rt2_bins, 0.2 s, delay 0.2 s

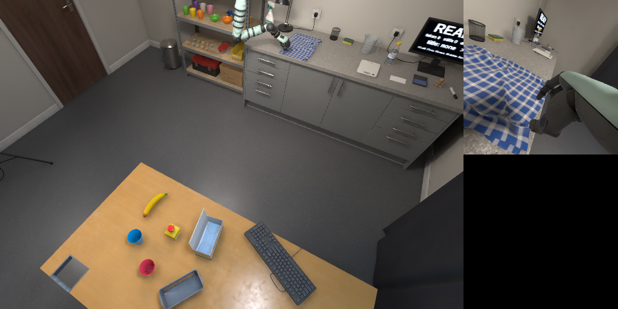R 364 181 143, 18 25 -95, 98 3 20, 26, tips 15 18 124, 23 75 125, 5 43 74, -11 40 66, -27 37 59. Base. Camera 1042 -2018 1442, -30 51 -80, 87 50 0

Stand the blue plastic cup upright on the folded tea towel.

0 164 124 134 118 126 134 165 128 126 128 128 130 128 128 128 128 128 128 128 128 128 128 128 128 128
